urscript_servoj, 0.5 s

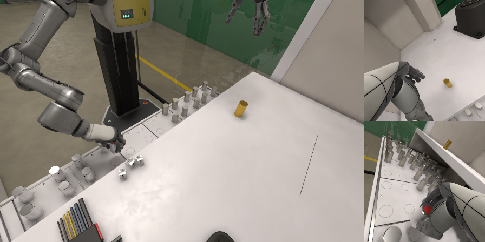R joints 4 54 -6 101 83 -64 -42, 533 -436 779, 2 9 -100, 63 78 8, 26, tips 15 31 133, 25 74 135, 6 72 135, -11 68 131. L joints 105 50 -80 105 75 -79 81, 691 54 1211, 0 0 -100, -100 0 0, 104, tips 9 10 133, 25 -112 135, 6 -113 135, -11 -113 131. Torso joints 729. Camera 962 -581 1378, -40 56 -72, 73 68 12
servoj([0.0776, 0.9381, -0.1046, 1.7602, 1.4431, -1.1238, -0.7343]) # right
rq_move(192) # right
set_thumb([0.015, 0.031, 0.133]) # right
set_index([0.025, 0.074, 0.135]) # right
set_middle([0.006, 0.072, 0.135]) # right
set_ring([-0.011, 0.068, 0.131]) # right
servoj([1.8311, 0.8652, -1.3993, 1.8299, 1.3058, -1.3818, 1.4073]) # left
rq_move(0) # left
set_thumb([0.009, 0.010, 0.133]) # left
set_index([0.025, -0.112, 0.135]) # left
set_middle([0.006, -0.113, 0.135]) # left
set_ring([-0.011, -0.113, 0.131]) # left
set_torso([0.729])

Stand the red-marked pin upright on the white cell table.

servoj([0.0837, 0.9678, -0.0841, 1.8028, 1.4598, -1.1463, -0.6882]) # right
rq_move(228) # right
set_thumb([0.020, 0.070, 0.116]) # right
set_index([0.022, 0.047, 0.126]) # right
set_middle([0.006, 0.059, 0.130]) # right
servoj([1.8306, 0.8669, -1.3992, 1.8325, 1.3051, -1.3816, 1.4086]) # left
